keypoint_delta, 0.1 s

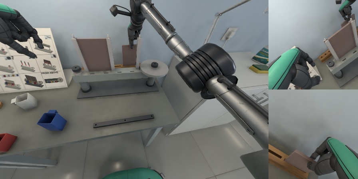R -9 223 569, 0 100 0, -18 0 98, 0, tips 15 34 125, 17 52 126, 6 45 65, -10 42 58, -21 41 52. L -298 130 275, 8 98 18, 4 17 -98, 17, tips 15 -24 125, 15 -69 126, 6 -44 74, -10 -40 66, -21 -39 60. Base. Head -8 30. Camera 403, 3 74 67, 100 -4 0

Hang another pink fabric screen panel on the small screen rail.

R500493500501501495500501504t501510497i500496498m500500500r500499500l500500500 L500500500500499504500501495t500500500i500501500m500500500r500500500l500500500 B500500500
